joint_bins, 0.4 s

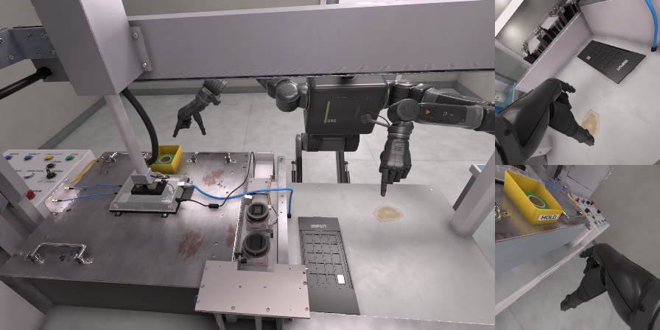R joints 69 143 -61 129 -110 59 -107, 224 -619 951, 7 -15 -99, 41 -90 17, 72, tips 15 -12 123, 15 105 124, 6 44 74, -10 40 66, -21 39 59. L joints 108 39 -83 131 65 -87 78, 434 72 898, 1 -1 -100, -97 24 -1, 71, tips 15 12 123, 15 -105 124, 6 -43 74, -10 -40 66, -21 -39 59. Torso joints 160. Camera 1096 -268 1488, -78 -11 -62, -9 99 -6

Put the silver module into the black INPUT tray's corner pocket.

128 128 128 128 128 128 128 191 128 128 128 128 128 128 128 128 128 128 128 128 128 128 128 133 135 127 136 134 129 128 187 128 128 128 128 128 128 128 128 128 128 128 128 128 128 128 128
